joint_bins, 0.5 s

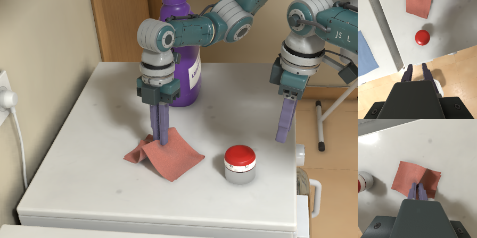R joints 33 22 -16 82 30 -102 -13, 404 -234 52, 11 5 -99, 44 -90 0, 6. L joints 85 23 -90 113 80 -82 33, 293 16 155, 8 -14 -99, -85 -53 0, 26. Torso joints 633. Camera 872 582 749, -44 -69 -57, -81 58 -8

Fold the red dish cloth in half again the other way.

176 126 126 90 132 113 116 0 128 128 128 128 128 128 128 81 128
